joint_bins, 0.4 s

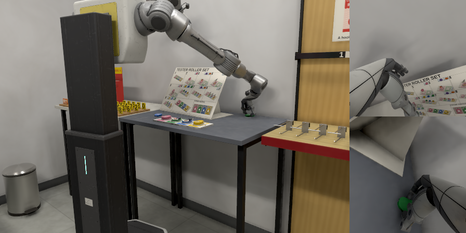R joints 42 39 -30 45 84 -53 -68, 739 -433 859, 11 -8 -99, 60 80 0, 22, tips 15 21 123, 18 71 124, 7 47 76, -11 44 68. L joints 114 37 -89 78 -95 72 -112, 675 -41 1347, 0 0 -100, -100 0 0, 104, tips 9 10 133, 25 -112 135, 7 -113 135, -11 -113 131. Torso joints 892. Base. Camera -950 -919 1196, 84 51 -19, 51 -86 -3

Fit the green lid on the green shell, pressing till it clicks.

127 129 128 131 127 127 130 18 128 131 127 128 124 126 128 128 124 128 129 125 128 128 128 128 128 128 128 255 128 128 128 128 128 128 128 128 128 128 128 128 128 128 128 128
